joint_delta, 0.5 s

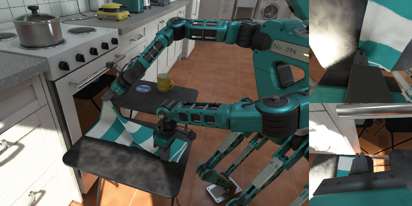R joints 91 49 -116 80 43 -56 -91, 627 -417 710, 58 -42 -69, -55 -83 5, 2. L joints 73 -12 -101 45 83 -73 3, 492 -90 596, 1 0 -100, -84 -55 0, 2. Torso joints 9. Camera 756 357 1160, -37 -76 -53, -90 43 1

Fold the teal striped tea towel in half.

R501500500501500499500498 L509504491514510500510498
